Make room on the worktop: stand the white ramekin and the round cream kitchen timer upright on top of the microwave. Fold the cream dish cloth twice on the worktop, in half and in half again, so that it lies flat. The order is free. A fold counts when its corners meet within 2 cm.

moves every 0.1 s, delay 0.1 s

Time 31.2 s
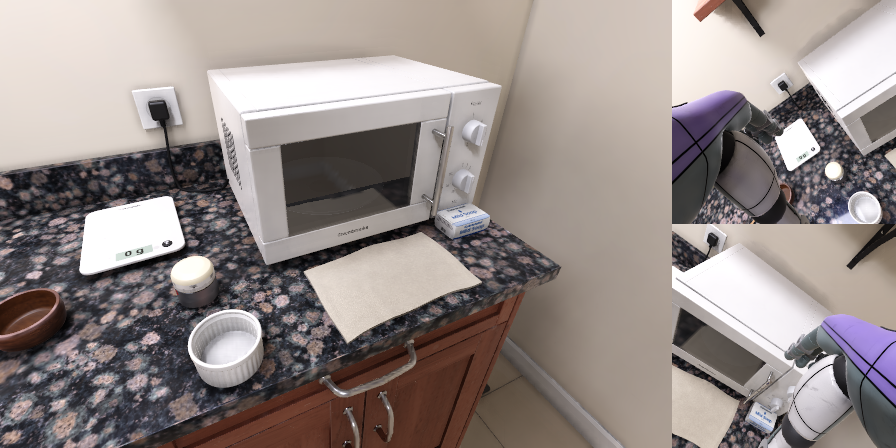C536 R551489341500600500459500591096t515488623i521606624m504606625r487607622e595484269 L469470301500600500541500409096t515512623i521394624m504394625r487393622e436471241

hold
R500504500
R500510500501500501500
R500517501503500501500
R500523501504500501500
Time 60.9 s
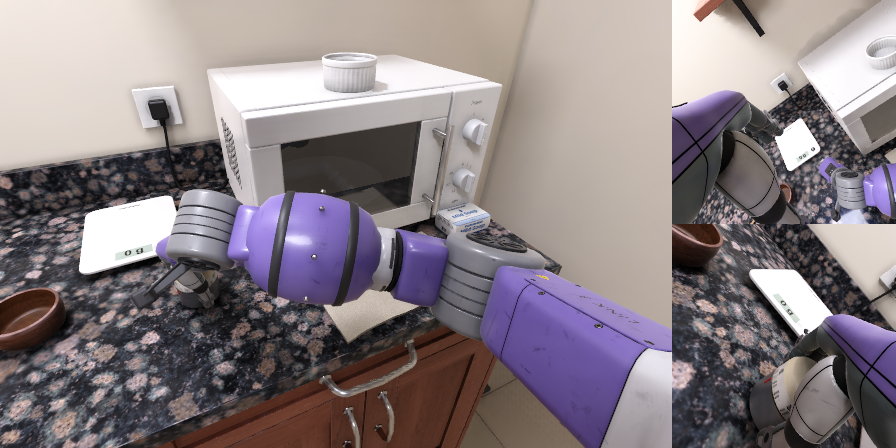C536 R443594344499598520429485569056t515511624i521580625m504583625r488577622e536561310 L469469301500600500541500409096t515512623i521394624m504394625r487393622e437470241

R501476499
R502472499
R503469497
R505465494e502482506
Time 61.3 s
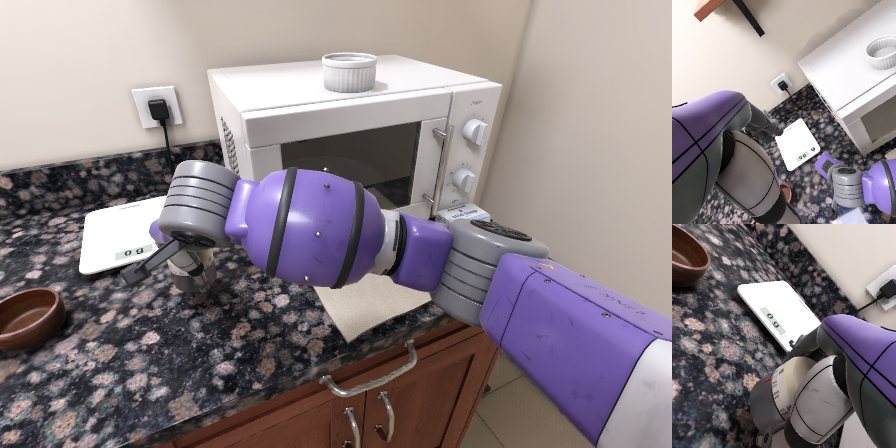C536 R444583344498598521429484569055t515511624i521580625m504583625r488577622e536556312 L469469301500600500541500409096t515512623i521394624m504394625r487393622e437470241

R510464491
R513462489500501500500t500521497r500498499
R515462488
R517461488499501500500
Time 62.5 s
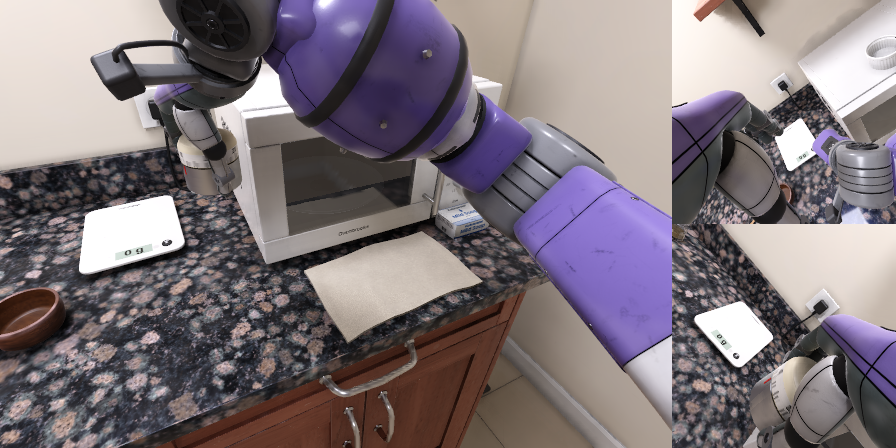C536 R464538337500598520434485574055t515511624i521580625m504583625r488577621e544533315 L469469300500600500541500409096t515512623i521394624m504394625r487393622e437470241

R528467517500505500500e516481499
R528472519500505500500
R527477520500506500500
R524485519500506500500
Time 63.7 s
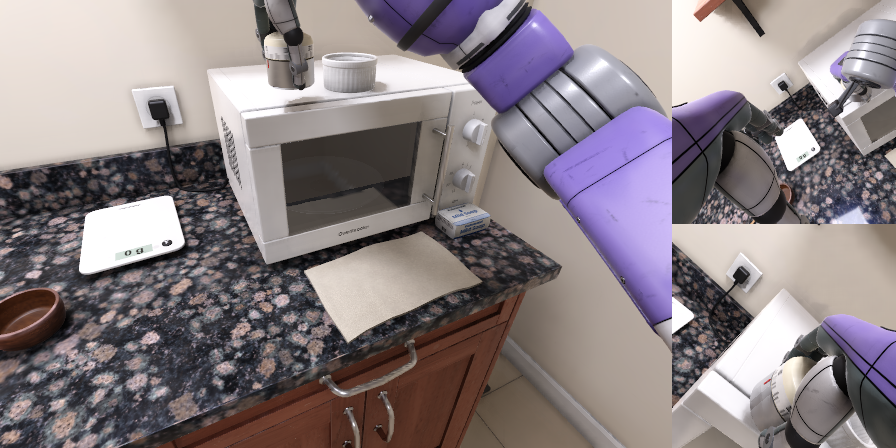C536 R482521370505598519453485587055t514511624i521580625m504582625r488577621e545522315 L469469300500600500541500409096t515512623i521394624m504394625r487393622e437470241

R492505523t502522497
R493505519
R494504514
R495503510
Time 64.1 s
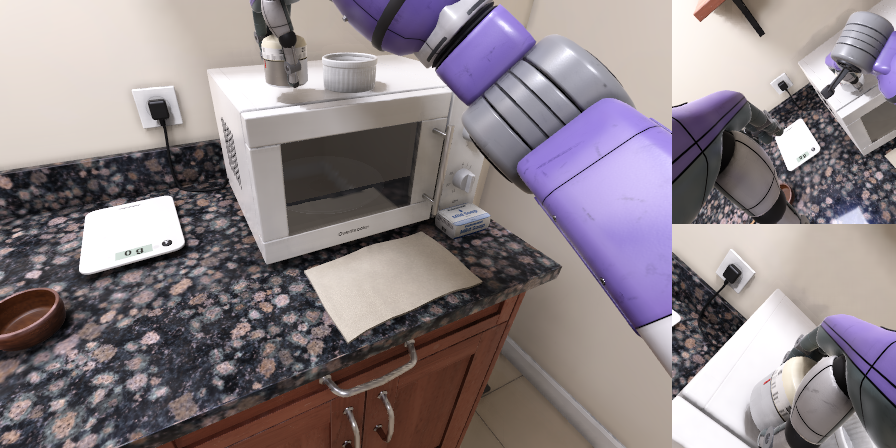C536 R479523381505598519453486587055t514511624i521580625m504582625r488578621e538521314 L469469300500600500541500409096t515512623i521394624m504394625r487393622e437470241

R497501506
hold
hold
hold
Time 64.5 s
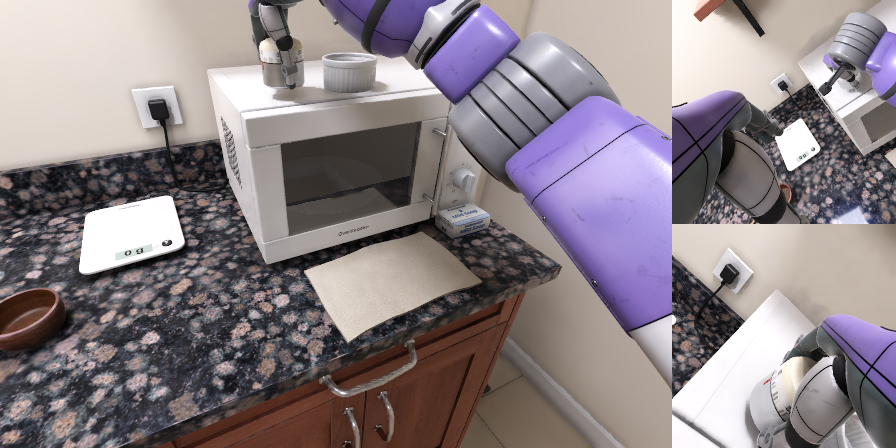C536 R478524384505598520453485587055t514511624i521580625m504582625r488578621e536520314 L469469300500600500541500409096t515512623i521394624m504394625r487393622e437470241

hold
R499502500
R499504501
R499505502
R500505501e504500500
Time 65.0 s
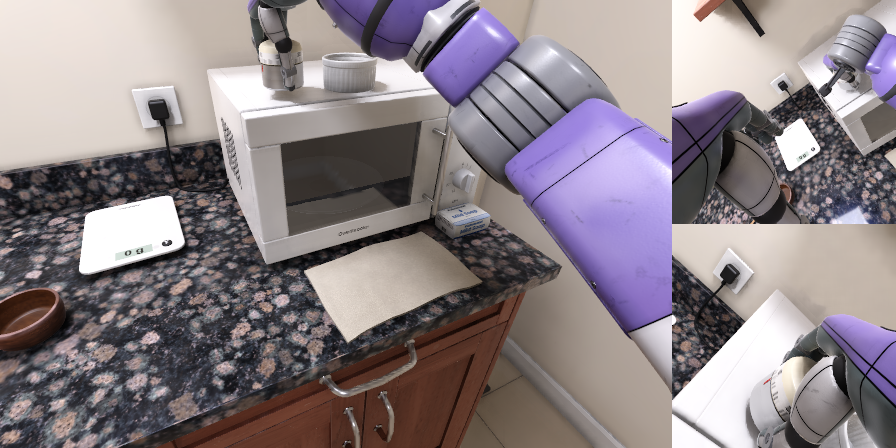C536 R478525384505598520453485587055t514511624i521580625m504582625r488578621e536521314 L469469300500600500541500409096t515512623i521394624m504394625r487393622e437470241

R500504500
R500502500
R500503500
R500502500
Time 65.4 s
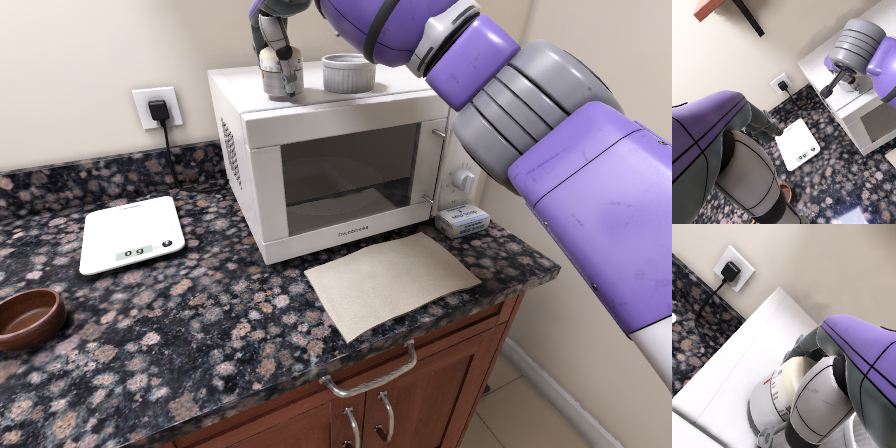C536 R477527384505598520453485587055t514511624i521580625m504582625r488578621e537522314 L469470301500600500541500409096t515512623i521394624m504394625r487393622e436471241

R500502500
R500502500
R500502500
R500502500
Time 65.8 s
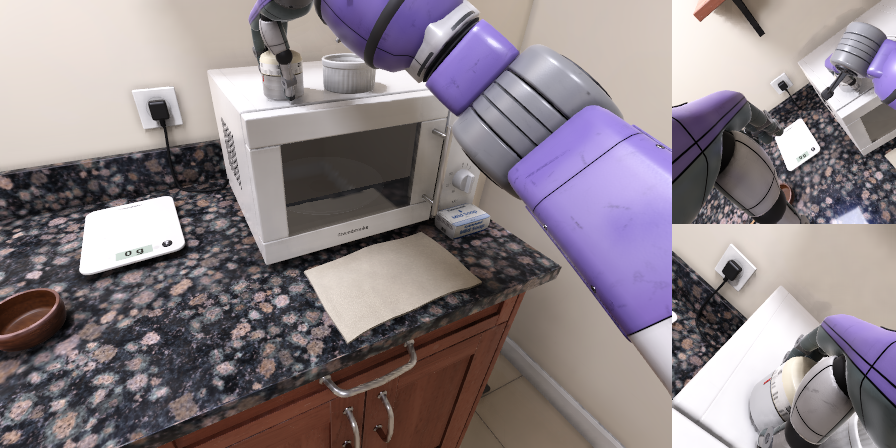C536 R477529384505598520453485587055t514511624i521580625m504582625r488578621e538523315 L469470301500600500541500409096t515512623i521394624m504394625r487393622e436471241

R500502500
R500503500
R500504501
R500499500
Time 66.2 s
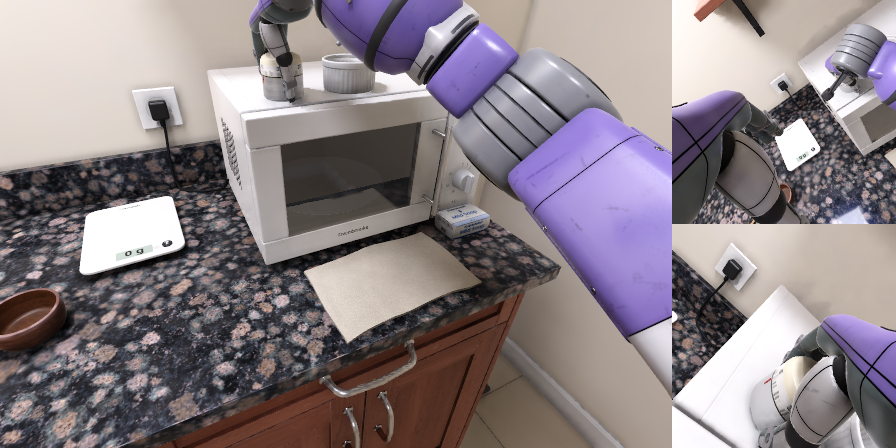C536 R477529384505598520453485587055t514511624i521580625m504583625r488578621e538523315 L469470301500600500541500409096t515512623i521394624m504394625r487393622e436471241

R500499500
hold
hold
hold
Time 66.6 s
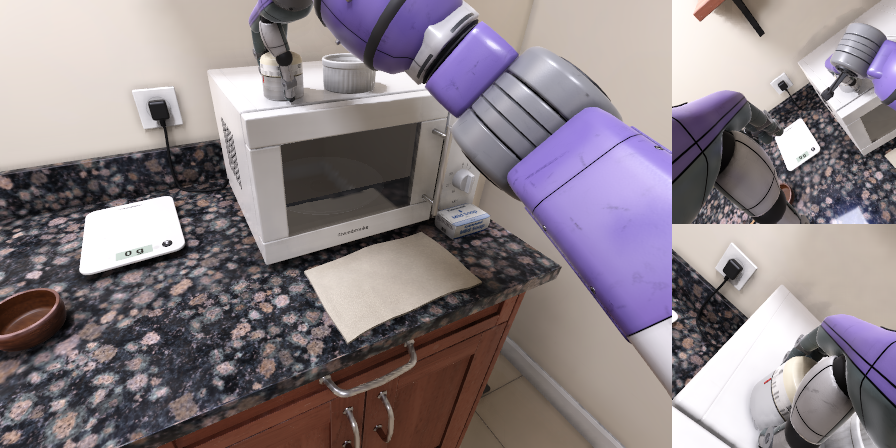C536 R477529384505598520453485587055t514511624i521580625m504583625r488578621e538523315 L469470300500600500541500409096t515512623i521394624m504394625r487393622e436471241

hold
R500500501t501511499i499493499m501497499r500499500
Rt500501500i500500501m500500501r500500501
R500500500t500499500i500501500m500501500r500501500
Rt500499500i500502500m500502500r500502500
Rt500498500i500502499m500502499r500503499
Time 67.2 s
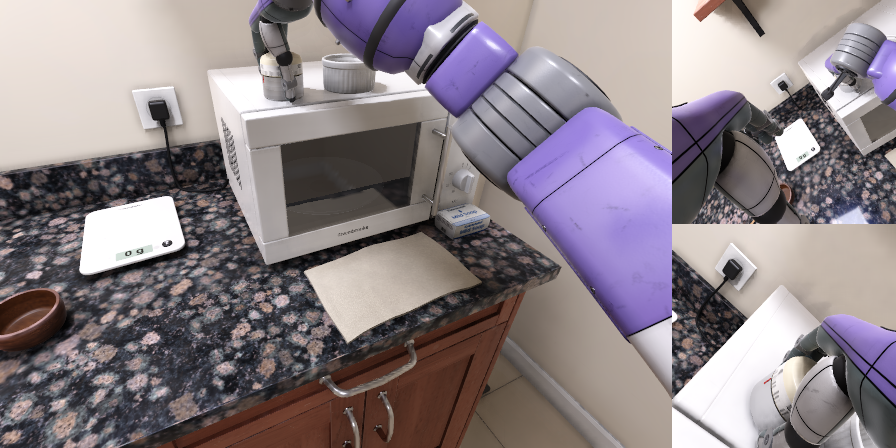C536 R477529385505598520453485587059t514509624i521582626m504585625r488579622e538523315 L469470301500600500541500409096t515512623i521394624m504394625r487393622e436471241

Rt500498500i500502500m500503500r500503500
Rt500492500i500508500m500508500r500512500
Rt500488500i500513500m500512501r500516500
Rt500490500m500509500
Rt501493500m500504500
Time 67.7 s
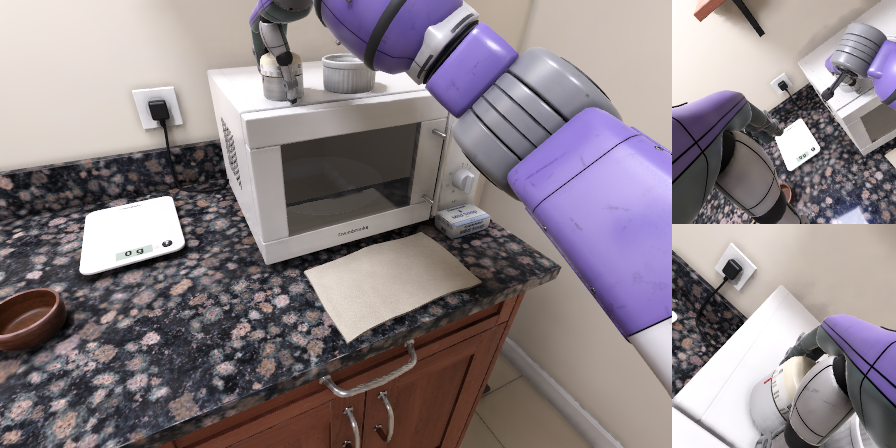C536 R477529385505598520453485587079t514500625i521593625m504595625r488593622e538523315 L469470301500600500541500409096t515512623i521394624m504394625r487393622e436471241

Rt501498500
Rt501500500
Rt500501500
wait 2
R500496500 L499504500r500501500
R500491500 L498508501501501500500r500502500
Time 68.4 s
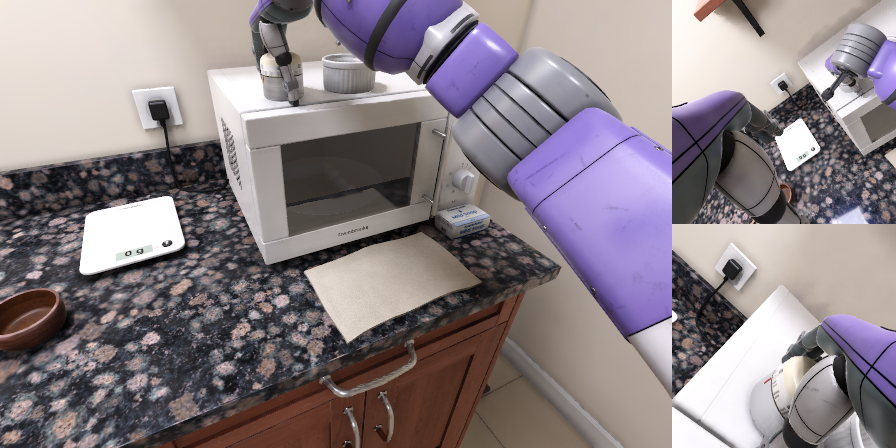C536 R477529385505598520453485587085t515497624i521596625m504597625r488597621e538522315 L469470301500600500541500409096t515512623i521394624m504394625r487393622e436471241

R500486499501500501500 L498512501t500495501i500503501m500502500
R500483498 L498516500501502501500t500498501i500502501r500502500
R502478497502500501500 L498521501501502501500t500493502i500505502m500504500
R502475495503500502500 L497524502501503500500t500499500i500503500r500503500
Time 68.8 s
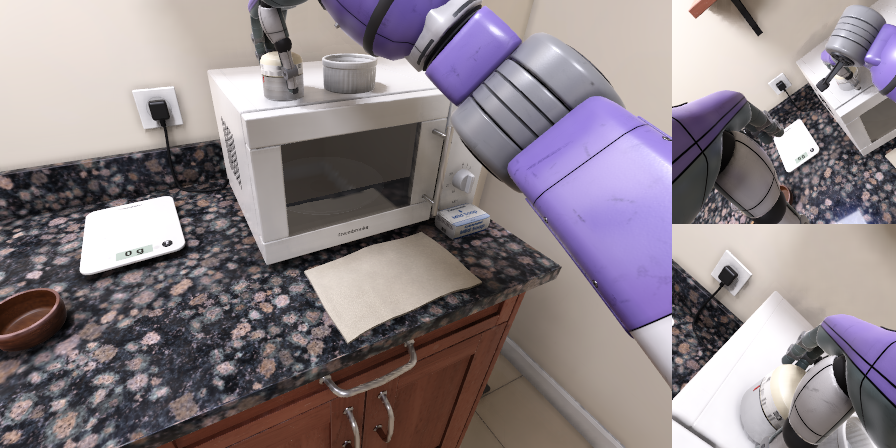C536 R478522384504598521453483587085t515497624i521596625m504597625r488597621e537519314 L469476301499600502539502408096t515509624i521396625m504395625r488396622e429474242

R505475490504500502500 L497528503501503500500t500496501i500501500m500501500
R509477485504500502500t500501500i500499500m500499500 L497531503502503501500t500490502i500502501m500502501r500504500
R517485478503499502500 L499534504502504501500t500499500i500501500m500501500e479516502
R525492472501498502500r500499500 L499538504501505500500t500491501i500507501m500504500r500504500
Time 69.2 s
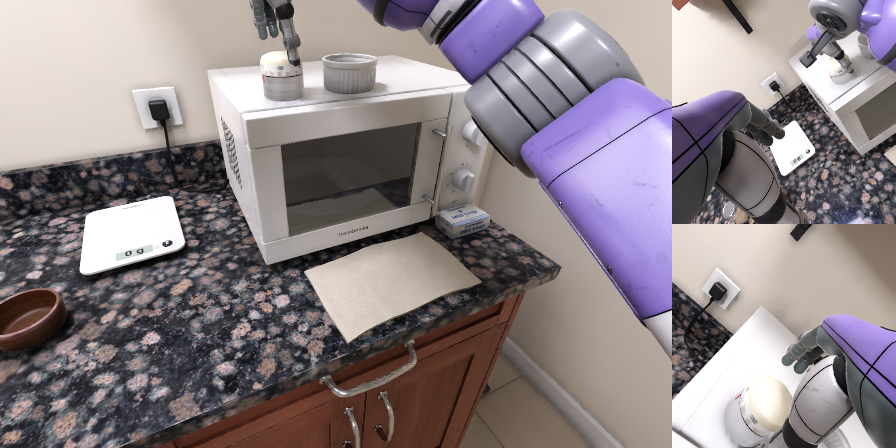C536 R481512379501596527454477586084t515498624i521596625m504596625r488597621e543518314 L467488302498600505535505406088t515502626i521400626m504398626r488399622e420481244

R529498470500497502500t500501500m500499500e538509500 L498537504501505500500t500504498i500500499m500501499r500502500e487511502
R531499472499497501500t500502500i500498500m500498500r500498500 L497536504501505500500t500500499i500503499m500505500r500504500e481518503
R533503475498496500500t500505500i499496500 L497536503501505500500t500502499i500502499m500505500
R534505478497496501500t500502500i500497500m500498500r500497500 L497537504501505500500t500493501i500504501m500503501r500505500
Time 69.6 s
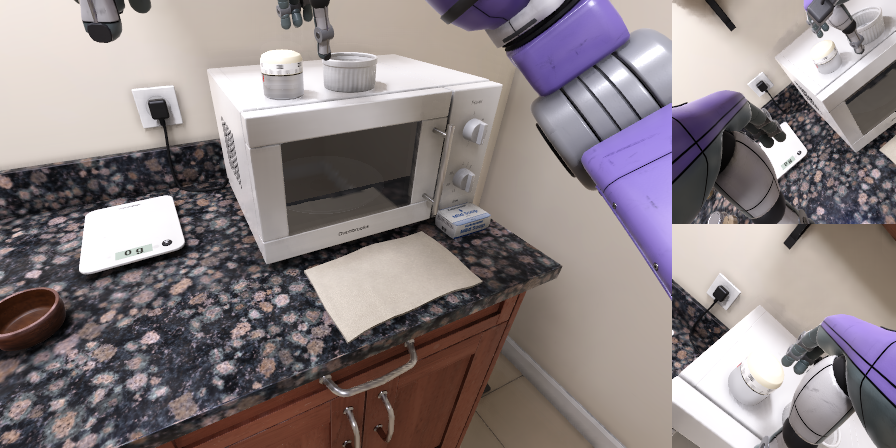C536 R493510367498596528451475583080t515499625i521594625m504595625r488595621e559521313 L466504304498600506527507404083t515502625i521404625m504402625r488403622e411489245

R536510481496495500500t500503500i500497500m500498500r500497500 L499536506500505500500t500477500i500511501m500507500
R538512483496495500500t500509500i500494500m500496500r500495500 L502532507500505500500t500497500i500505500m500504500r500504500
R539516485496495500500t500503500i500497500m500496500 L506533508499506500500t500502499i500501499m500504499r500504500
R537519488496494500500t500505500i500496500r500496500 L508533510499506500500t500502499i500499500m500502500r500505500
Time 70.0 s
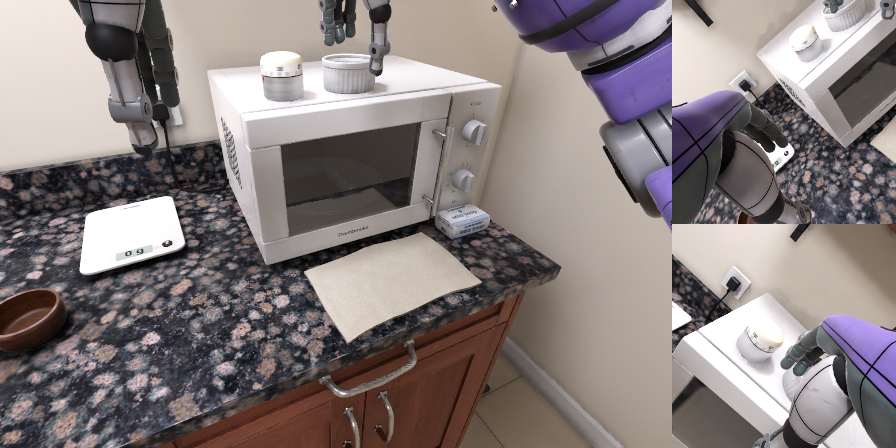C536 R508515358495597524446477581069t516506625i521589625m504592625r488591621e575528309 L467519307498600507520507402064t515490625i521412626m504409625r488408621e407498248

R534520491496494499500t499499500i500499500m500498500 L511533511500506500500t500486499i500506500m500505500
R532520493496494499500t500502500i500498500m500499500r500496500 L513532510500506500500t500498500i500504500r500504500e502514510
R530521495496493499500t500509500i500494500m500497500 L515533511500506500500t500502500i500503500m500505500r500503500
R529522497496493499500t500504500i500496500m500495500r499495500 L517533513500507500500t500497500i500502500r500505500
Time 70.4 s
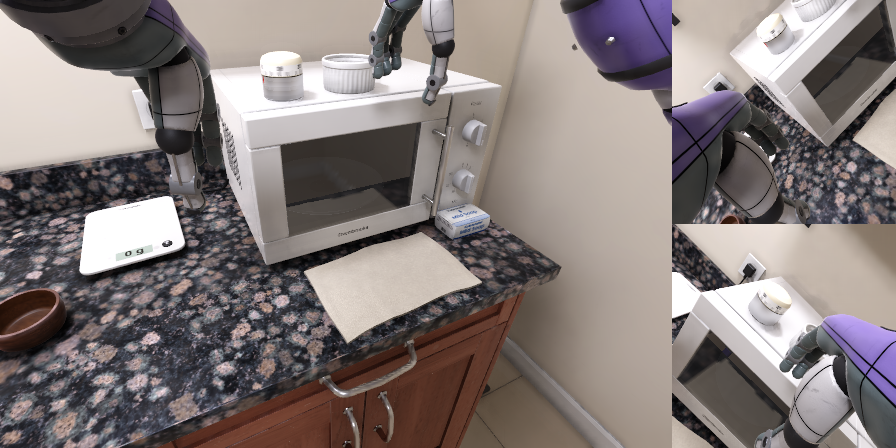C536 R522524354494598519438482576065t515508625i521586625m504589625r488587621e589533301 L472533311499600507511507401057t515487625i521415626m504413625r488413621e408505253

R528526498496493499500i500497500m500495500 L518533514500507499500t500486499i500506500m500503500
R527530499496493499500t500501500i500497500m500495500r500496500 L519531514499507499500t500498500i500504500m500504500r500504500
R525533499496493499500t500499500i500499500m500499500r500497500 L518530513499506500500t500498500i500503500m500504500
R524536500497492499500t500505499i500497500m500499500r500496500 L518532512500506500500t500506500i500502500m500502500r500502500e510514512
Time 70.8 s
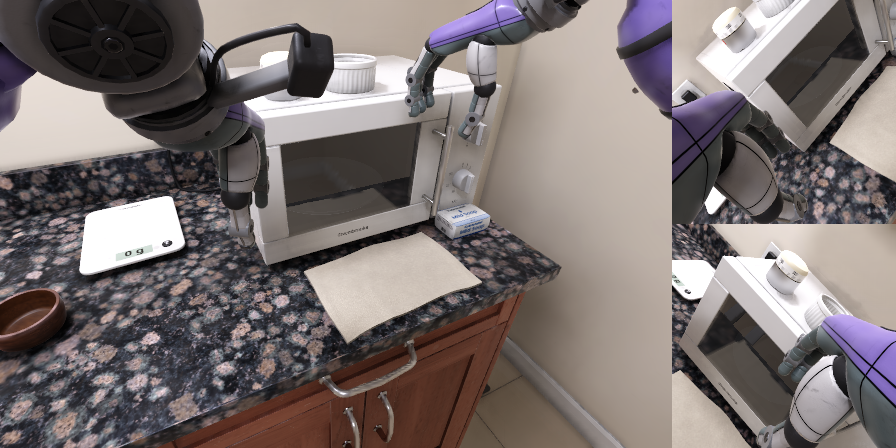C536 R533534353494599514431486571056t515512625i521582625m504584625r487583621e597536294 L478546316500600506502506400046t515480624i521419626m504417625r488417621e410511258

R522538501497492499500t500501500m500498500r500498500 L518532511500506500500m500503500r500502500
R520540502497492499500t500504500i500496500m500495500r500497500 L518532511500506500500t500501500i500502500m500503500r500503500
R516539503497493499500 L518530511500506500500t500496500m500501500
R513538503497493498500i500497500m500495500r500497500 L517529511499506500500t500490499i500504499m500501499r500503500
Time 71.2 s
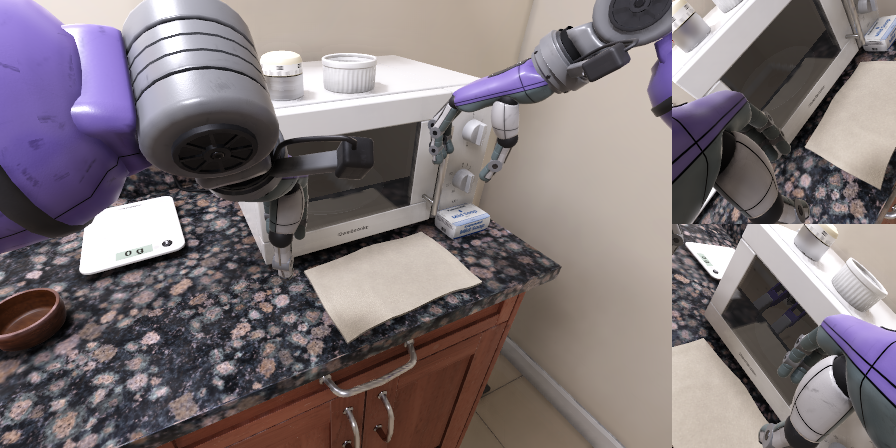C536 R542550353494599509423490563051t515515624i521579625m504581625r487579621e606536283 L487559321500600505493505400049t515485624i521421626m504421625r488420622e415518263

R510538502497493498500t500504500i500498500m500499500 L517529511499506500500t500498500i500503500m500501500
R508537502497493498500t500501500m500498500 L517529512499506500500t500494499i500506499m500504499
R506537502498493498500t500503500i500498500 L518528512499506500500t500504500i500499500m500502500e514515509
R504535503498494498500t500508499i500495500m500497500r500499500e499504501 L517526511499506500500i500499500m500502500r500501500
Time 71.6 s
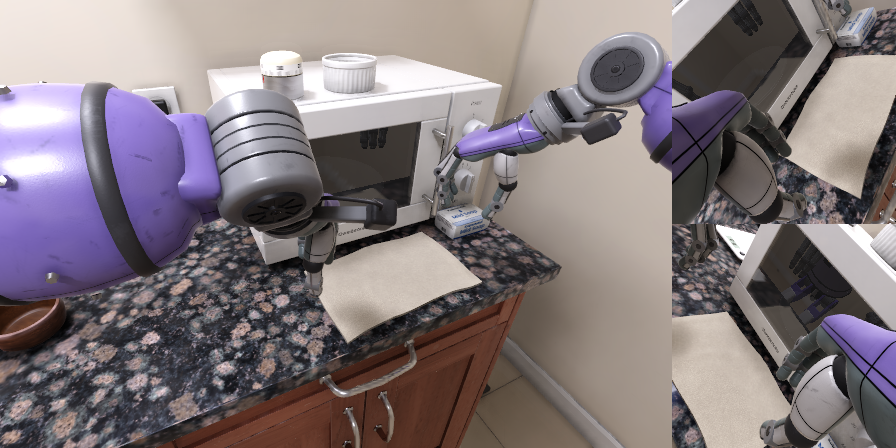C536 R548568354496600503416495554043t515518625i521576625m504577625r487577621e608537280 L495574326500600503483502402038t515478624i521427625m504423625r488423622e423527269

R504531502498495498500t499500500i500499500m500499500 L516523509499505500500
R503526501499495499500t500498500i500501500 L515520507499504500500
R502525500499496499500 L513518505499503500500
R502520500500497499500t500498500 L510513505500503500500
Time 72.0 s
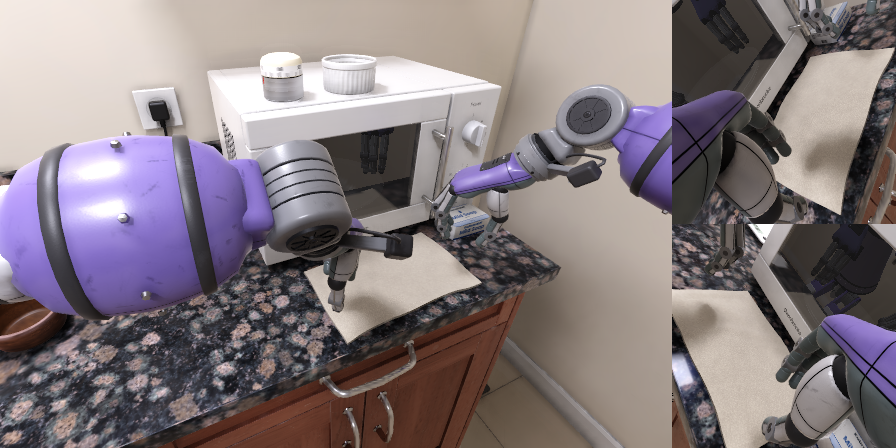C536 R549581354498600501412498547041t515519624i521574625m504576625r487576621e608539281 L502584330499600500476500403042t515482624i521424625m504424625r488424622e429532272

R501516500500498499500 L508510505500502499500
R500511500499498499500 L506507503500502500500
R500507500 L503504502500501500500
hold
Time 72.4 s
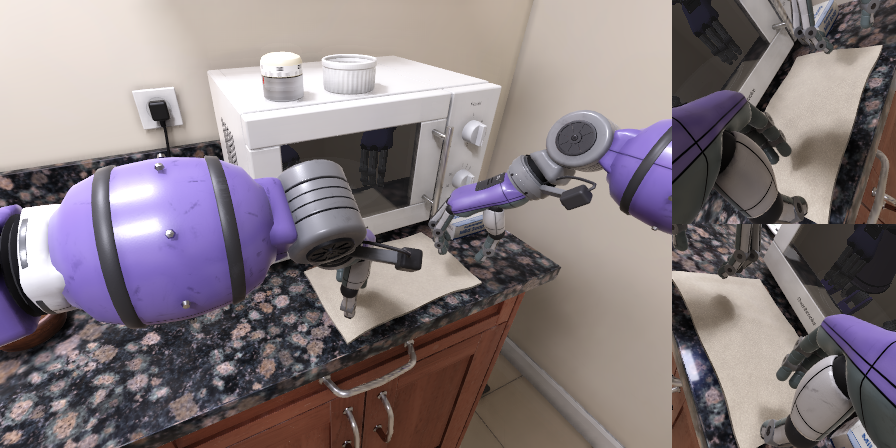C536 R549587354500600500410500544042t515518624i521575625m504576625r487576621e607541282 L505587332499600500472500404042t515482624i521424625m504424625r488424622e431534272

R500500500
hold
hold
R500503500 L500503500
R501506500 L500506500
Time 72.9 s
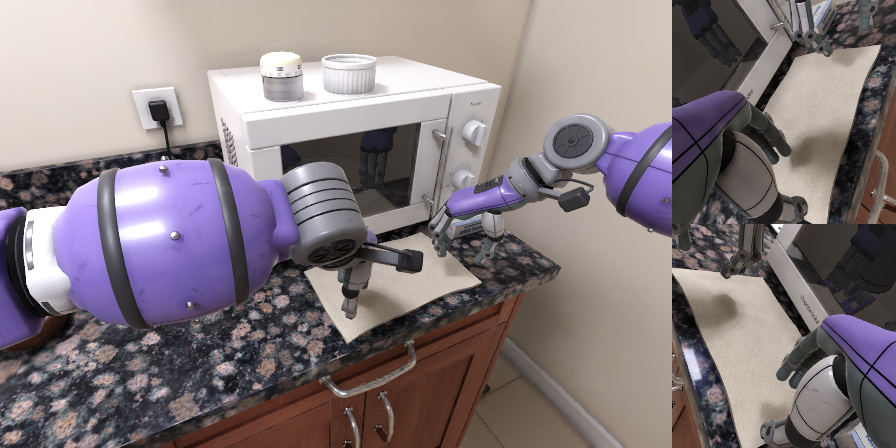C536 R549588355500600500410500544042t515518624i521575625m504576625r487576621e607541282 L505588332500600500473500404043t515482624i521424625m504424625r488424622e431535272

R501510500 L500510500
R501511500501500500500 L500512501
R500513499 L501512501
R501512499 L501511501
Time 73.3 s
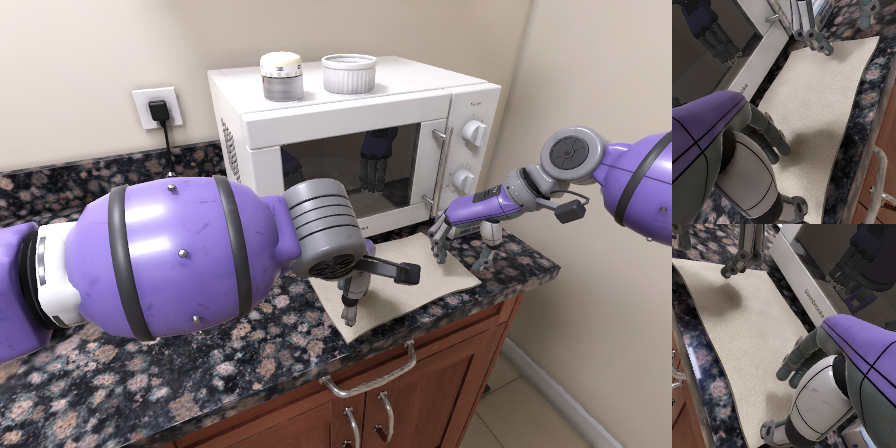C536 R550593354500600500410500544042t515518624i521575625m504576625r487576621e607541281 L505593332500600500473500404043t515482624i521424625m504424625r488424622e432538272

R501510500 L501510500
R501508500 L500509500
R500505500
hold
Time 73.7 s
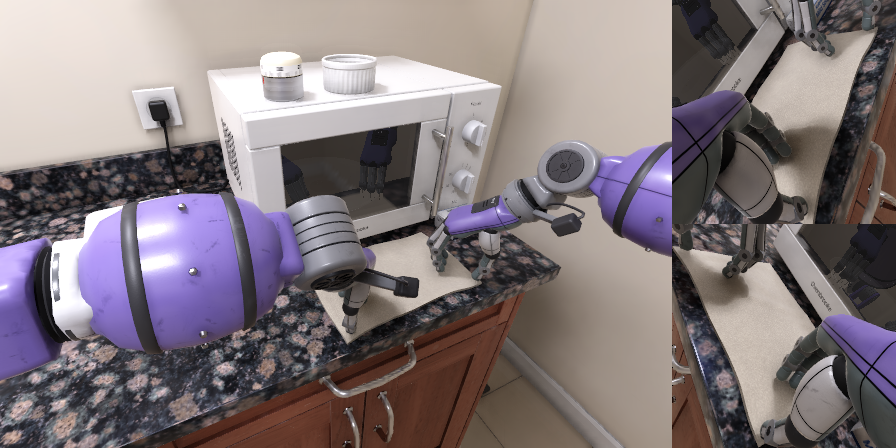C536 R550596354500600500410500544042t515518624i521575625m504576625r487576621e607542281 L505596332500600500473500404043t515482624i521424625m504424625r488424622e432540272

L500500500
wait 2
R500501500 L500502500
R500502500 L500503500
R500504500 L500503500
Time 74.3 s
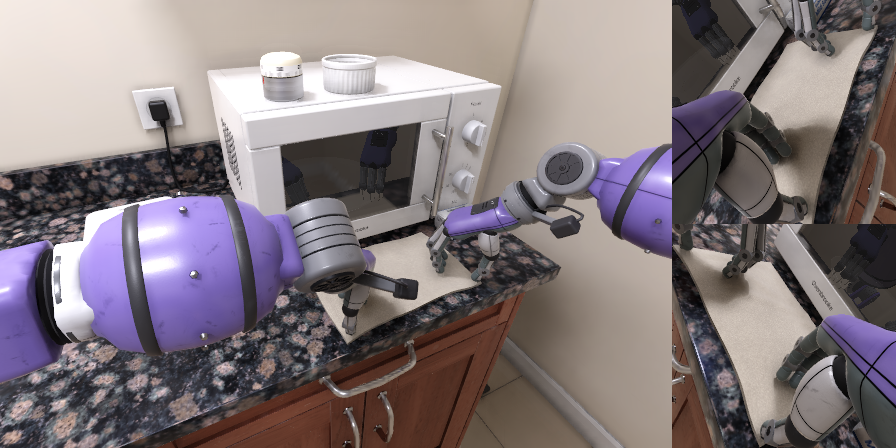C536 R550597354500600501410500544042t515518624i521575625m504576625r487576621e607542281 L505597332500600500473500404043t515482624i521424625m504424625r488424622e432540272

R500504500 L500503500
R500504500 L500504500
R500504500 L500504500
L500504500
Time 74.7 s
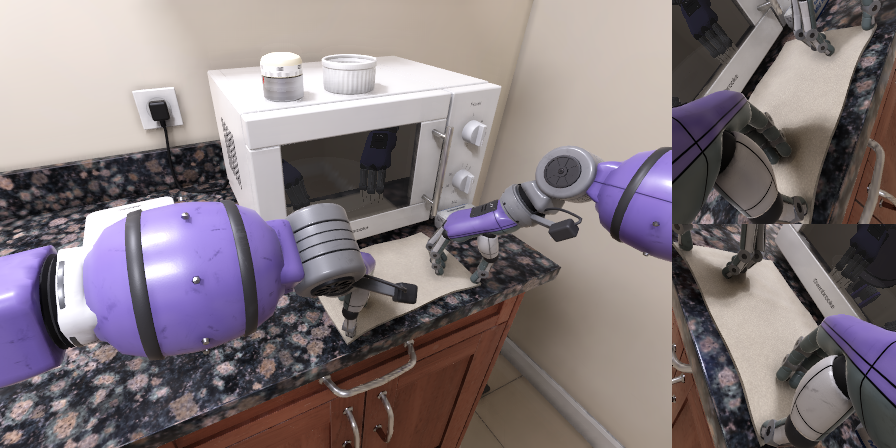C536 R550598354500600501410499544042t515518624i521575625m504575625r487576621e607543282 L505598332500600500473500404043t515482624i521424625m504424625r488424622e432541272

Lt500500501
R500504500i500501500 Li500501500
Rm500500501 Lt500499501
Lm500501501
hold
Lm499501501
hold
Rt500502500i500499500m500498500r500498500 Lt501498499i500502500m500502500r500502500
Rt501508499i500497500r500494500 L500504501
R499504500t501516497i500492499m500495499 Lt501496499i500503500m500503499r500502500
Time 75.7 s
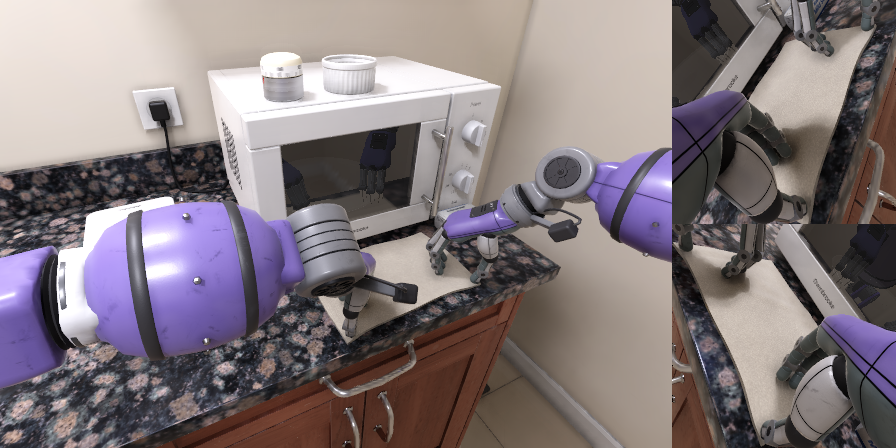C536 R550598355500600501410499544041t515518624i521575625m504575625r487575621e607543282 L505598332500600500473500404041t515481625i521425625m504425626r488425622e432541273

R499504501t502525493i500486497m500492498 L500503502t501494499r500506500
R499504501t502525493i499485497m500491498r500497500 Lt501484497i500508499m500505499
R499503501i499487497m500492499r500496500 L500503502t502475494i500513497m500507498
Rt500506499m500494500r500494500 Lt502475492i500515496m500509498r500503500
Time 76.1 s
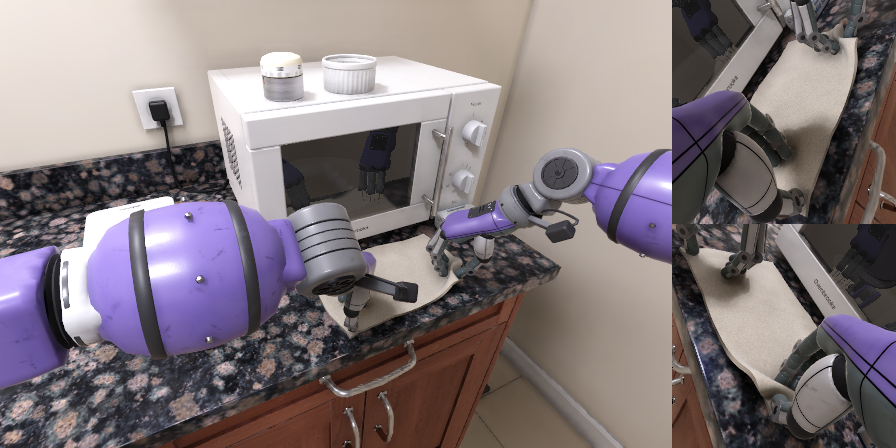C536 R549598355499600501410499544004t517545618i521563623m504565623r487568621e607543282 L506598333500600501473501404021t516467622i521431625m504430624r488431622e433541273

R500503501t500499501i500494499r500494500 L499503501t502483494i499514496m500508498r500504500
R500504501t499496502i500496500r500495500 L499503501t501491497i499510498m500507499r500505500
Rt499494503i500498501m500499501r500496500 L500503502t500495500r500505500
R500504501t499494503 Lt500494499m500505500r500504500
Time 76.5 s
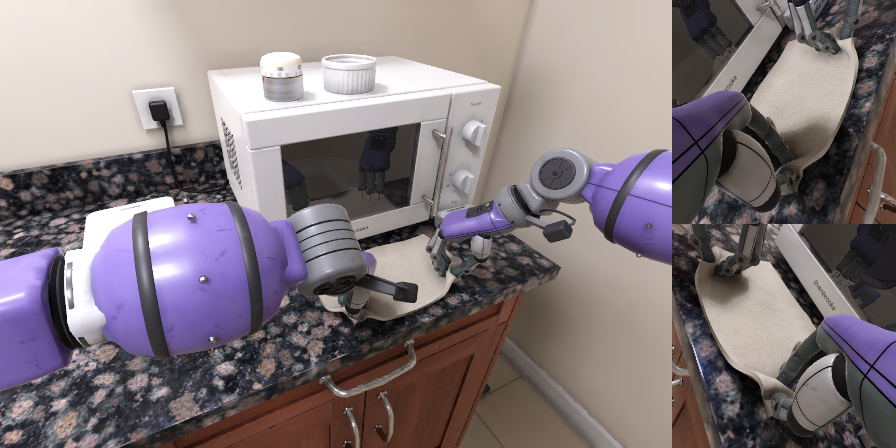C536 R548598355499600501410499544006t516541620i521561624m504563624r487562621e606544282 L506598334500600501472501404002t517455619i520439623m504437623r488436622e433541273

R500504501r500498500 L499503502t500495499r500504500
R500504501t500499501i500499500m500499501r500498500 L499504502t500497499i500507498m500504500r500504500
R500504501i500499500r500498500 L499504502t500499500i500506499
R500504501t500502500i500498500m500498501r500498500 L499504502t500497500i500507499r500503500
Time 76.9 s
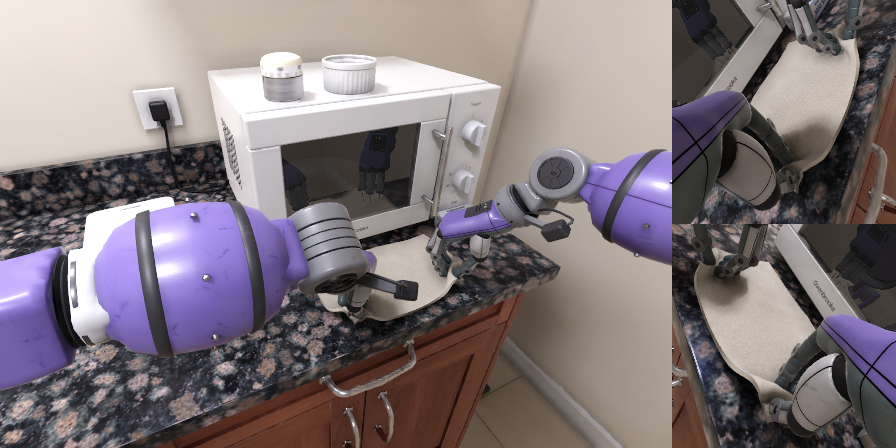C536 R548598355499600501410499544007t516539622i521559624m504561624r487559621e606544283 L506598334500600501472501404001t516456620i520440624m504440624r488440622e434542273

R499504502t501509497i500494498m500497499r500498500 L499504502t501491497i500510497m501504499
Rt501513496i500492498m500496499 L499504502t501488496i500511497m501505499
Rt502517493i500490496m500495498r500498500 L499504503t501486494i500512496m500506499r500502500
R499504501t502518492i499489496m500495498 Lt501485494
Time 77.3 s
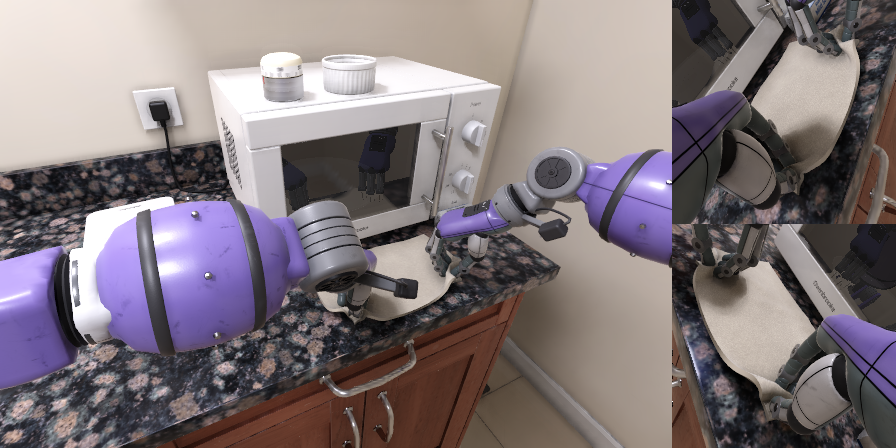C536 R548598356499600501410499544002t516541622i521558624m504559624r487557621e606544283 L506598335500600501473501404000t517456621i521441624m504442624r488442622e434542273

Rt502519492i499488496m500494498 L500504503t501484493i499514495m500506498r500502500
R499504502r500499500
R499504502t502519491 L499504502t501484493i499515495m501506498r500502500
R498504502t502520491i500487495m500494498r500498500 L499503503
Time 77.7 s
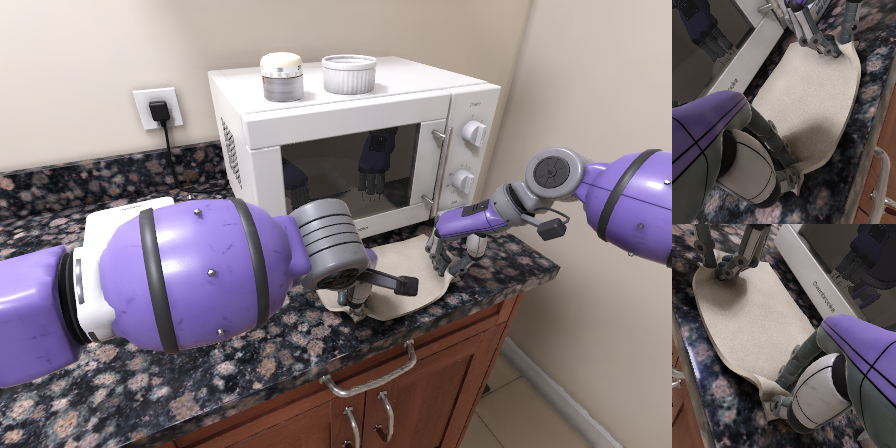C536 R547598356499600501410499544001t516541622i520558624m504557624r487556621e605545284 L506598335500600501472501404000t517456621i521441625m504443624r488444622e435542273

L499504503t501483492
L500504503t501482492i499516494m500506498r500502500
R499504501i499486495m501494498
hold
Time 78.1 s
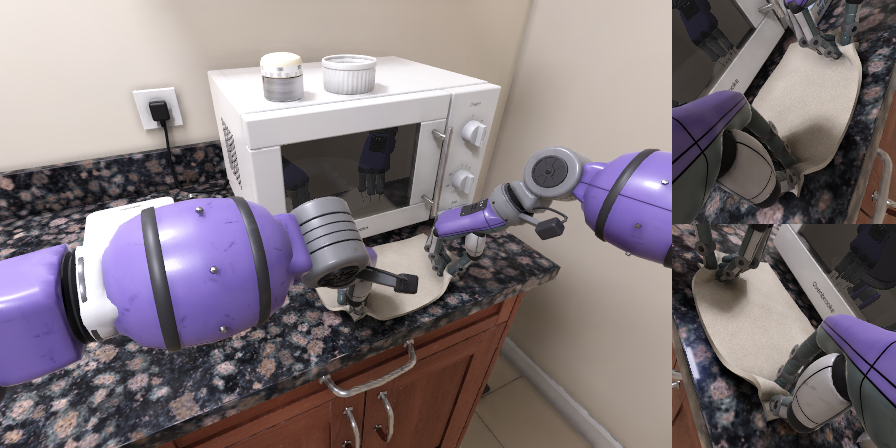C536 R547598356500600501410499544001t516541622i521557624m504557624r487554621e605545284 L507598336500600501473501404000t516456621i520441625m504444624r488447622e435542273

Rt502521491 Lm500506497
Rm500493497r500499500
Rt502522490 Lt502481491
Ri499486494
Rr500499500
R500505501
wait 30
R499501500 L498500501
R498496500 L497495500e497504499
R497489500 L496489500e495505498
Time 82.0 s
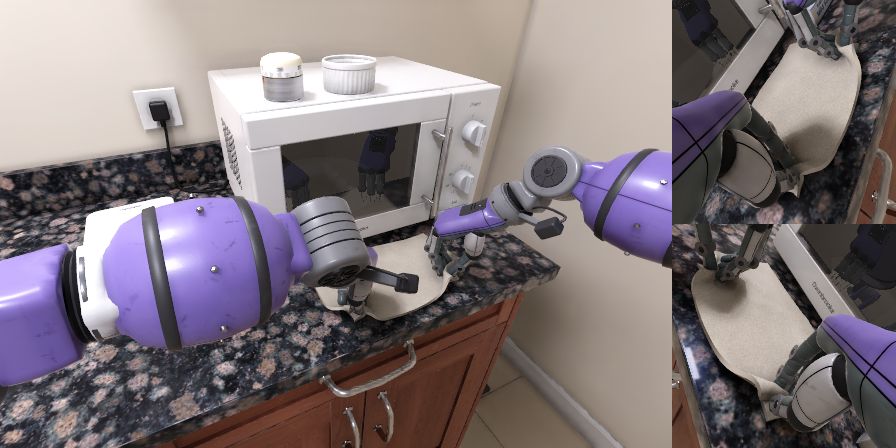C536 R546598356500600501410500544000t517541622i522557625m504556624r487552621e605545284 L506597336500600500473500404000t516456621i520441625m504444624r488447622e434542273

R496483499 L495483499i500517493m501507497
R495480499 L495481499
R495482499 L495481499
R495482500499500500500 L496481499
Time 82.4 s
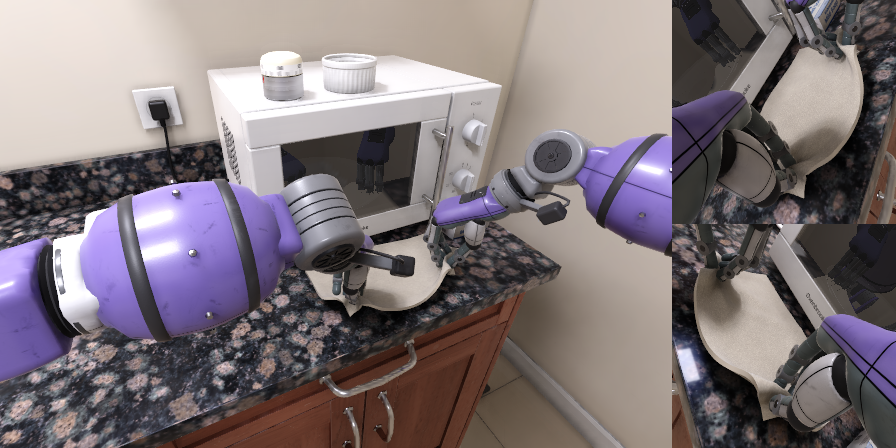C536 R545590356500600501410500544000t517542622i522557625m504556624r487552621e605544284 L504590335500600500473500404000t517456621i521441625m504445624r488447622e432540272

R495483499 L496482499499500500500r500501500
R495482499 L496482499
R495483498 L496482499
R496486499 L497486499
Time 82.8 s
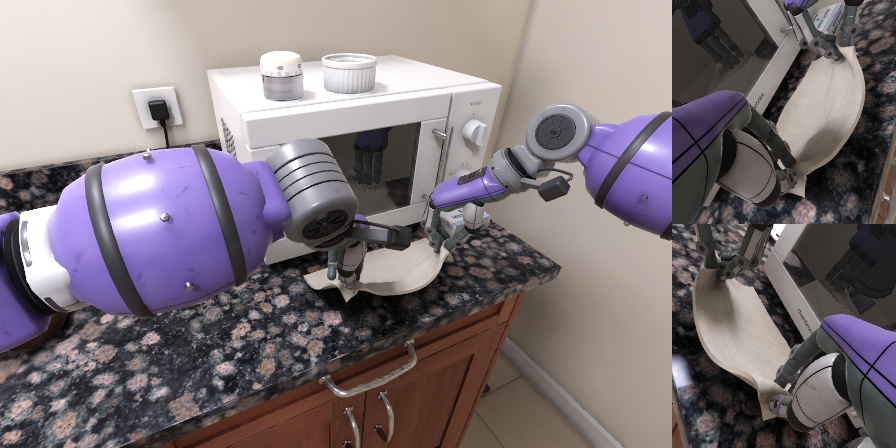C536 R543583355500600500410500544000t517542622i522557625m504556624r487552621e604543285 L502582335500600500473500404000t517456621i521441625m504445624r488448622e431536272

R498491499 L497490499
R499495500
hold
hold
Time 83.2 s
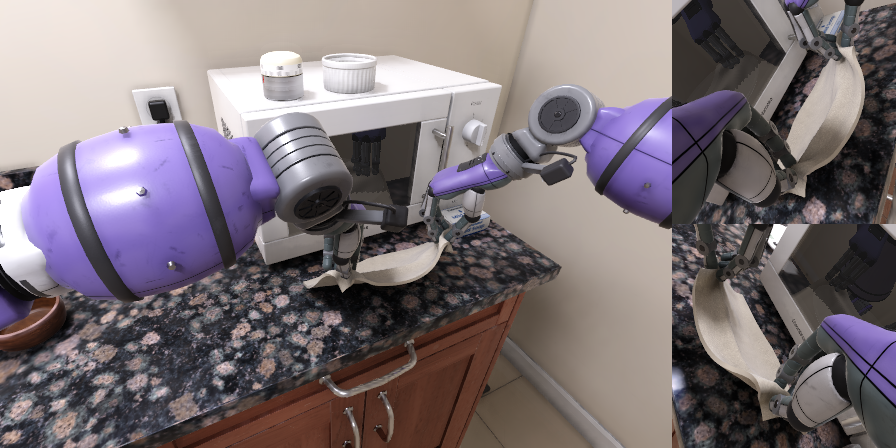C536 R541579355500600500410500544000t517542622i522557625m504556624r487552621e604543286 L501579335500600500473500404000t517456621i521441625m504445624r488448622e430535272

hold
hold
L500500500
Ri498485494
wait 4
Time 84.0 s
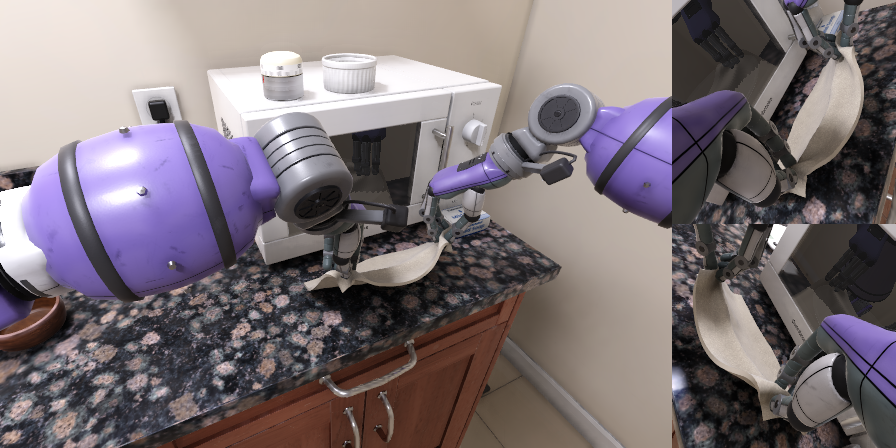C536 R542579355500600500410500544000t516542622i521558625m504556624r487552621e604543286 L501579335500600500473500404000t517456621i521441625m504445624r488448622e430535272

hold
hold
hold
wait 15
R498497499 L498497499
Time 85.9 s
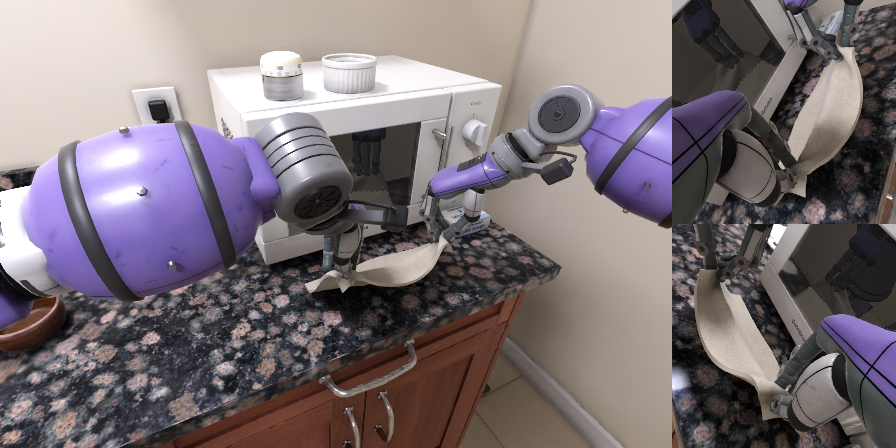C536 R542579355500600500410500544000t516542622i521558625m504556624r487552621e604543286 L501579335500600500473500404000t517456621i521441625m504445624r488448622e430535272

R495494498 L495494498
R491490496 L492491497
R489487495 L489488496
R487484494 L486484494
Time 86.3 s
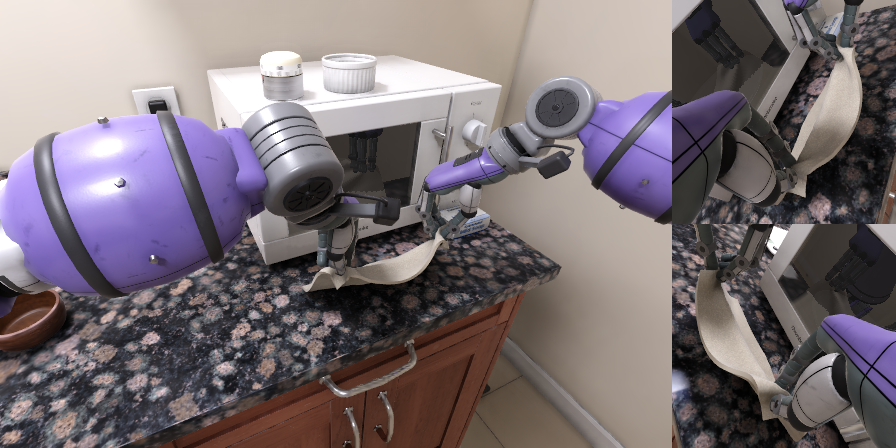C536 R539576354500600500410500544000t516542622i521558625m504556624r487552621e603543287 L499576334500600500473500404000t517456621i521441625m504445624r488448622e428534271

R484482493 L484482493
R481481492 L481481492e483488491
R478481490 L478482491
R478484489 L476484491
